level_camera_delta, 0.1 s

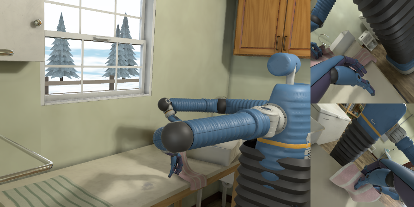R 171 503 1771, 7 100 -7, 73 -10 -67, 0, tips 15 36 143, 24 50 143, 6 51 143, -11 43 138. L 133 632 1550, 0 100 0, -67 0 -74, 46, tips 15 -11 144, 23 -72 142, 6 -72 142, -11 -72 138. Camera 703, 1 16 99, 100 -5 0

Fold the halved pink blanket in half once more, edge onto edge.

R513514488508500509500t501510499i498493497m500495498 L500500500500500500499t500500499i500500500m500500500
